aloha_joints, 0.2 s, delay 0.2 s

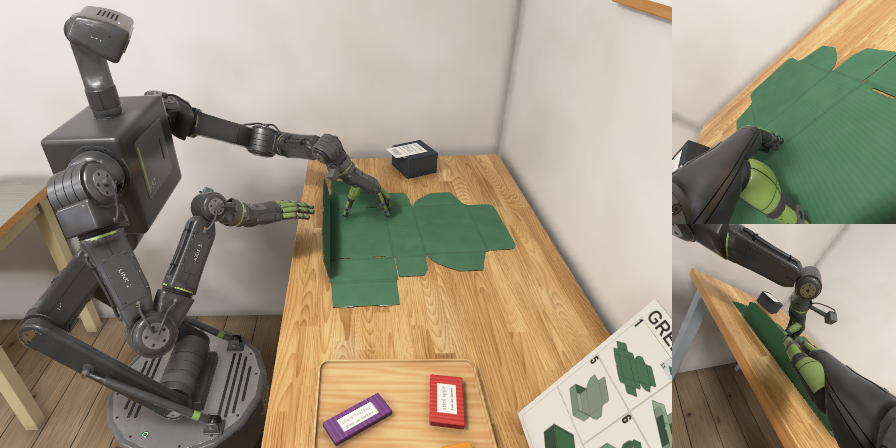R joints 19 24 -44 139 11 -79 27, 377 -17 855, 28 18 -94, 78 52 34, 30, tips 55 104 74, 27 144 97, 4 153 102, -18 145 97, -40 122 85. L joints 57 26 -56 85 32 -77 46, 608 134 820, 0 0 -100, -100 0 0, 96, tips 15 13 123, 21 -106 124, 4 -103 126, -13 -107 122, -28 -104 102. Torso joints 350. Base. Camera 582 -1027 1543, -5 84 -55, 100 3 -5
[1.001, 0.461, -0.983, 1.491, 0.562, -1.347, 0.810, 1.00, 0.015, 0.013, 0.123, 0.021, -0.106, 0.124, 0.004, -0.103, 0.126, -0.013, -0.107, 0.122, -0.028, -0.104, 0.102, 0.325, 0.422, -0.767, 2.426, 0.190, -1.379, 0.468, 0.31, 0.055, 0.104, 0.074, 0.027, 0.144, 0.097, 0.004, 0.153, 0.102, -0.018, 0.145, 0.097, -0.040, 0.122, 0.085, 0.350, 0.000, 0.000, 0.000]

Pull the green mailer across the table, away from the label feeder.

[1.009, 0.449, -0.984, 1.477, 0.562, -1.348, 0.807, 1.00, 0.015, 0.013, 0.123, 0.021, -0.106, 0.124, 0.004, -0.105, 0.126, -0.013, -0.107, 0.122, -0.028, -0.104, 0.102, 0.395, 0.719, -0.551, 2.360, 0.735, -1.152, 0.255, 0.31, 0.056, 0.104, 0.074, 0.027, 0.144, 0.097, 0.004, 0.154, 0.102, -0.018, 0.144, 0.098, -0.040, 0.123, 0.085, 0.350, 0.000, 0.000, 0.000]
